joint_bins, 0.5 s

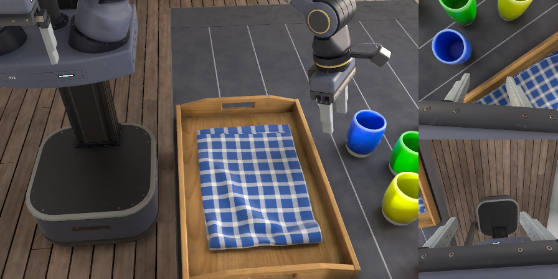R joints -42 41 2 70 -16 83 47, 439 79 1053, 0 0 -100, 0 -100 0, 110. L joints 42 39 -5 57 -13 54 8, 471 675 897, 17 21 -96, 77 -64 0, 63. Torso joints 474. Camera 1054 362 1457, -69 6 -72, 8 100 1

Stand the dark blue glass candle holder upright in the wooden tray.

128 128 128 128 128 128 128 255 152 146 129 84 140 147 117 254 128
